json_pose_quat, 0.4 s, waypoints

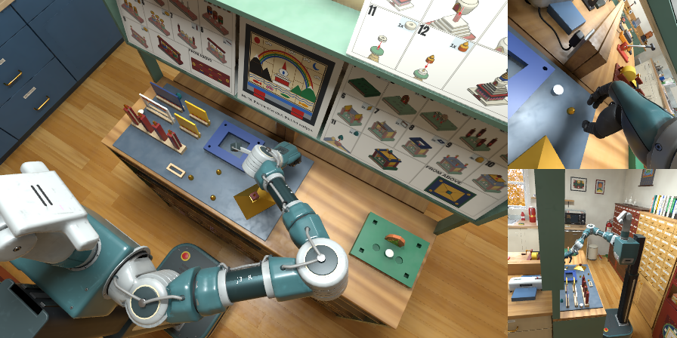R 555 -177 76, 0 -18 -98, 100 0 0, 33, tips 15 23 125, 24 71 125, 7 71 125, -10 40 66, -22 39 59. Base. Camera 184 -367 1027, 30 26 -92, 57 -82 -5
{"arm": {"position": [0.555, -0.177, 0.076], "rotation": [0.065, 0.703, 0.705, -0.063], "gripper": 0.033, "thumb": [0.015, 0.023, 0.125], "index": [0.024, 0.071, 0.125], "middle": [0.007, 0.071, 0.125], "ring": [-0.010, 0.040, 0.066], "little": [-0.022, 0.039, 0.059]}, "base": [0.000, 0.000, 0.000]}

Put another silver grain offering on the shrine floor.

{"arm": {"position": [0.571, -0.098, 0.062], "rotation": [0.077, 0.645, 0.758, -0.064], "thumb": [0.016, 0.022, 0.125], "index": [0.023, 0.071, 0.125]}}
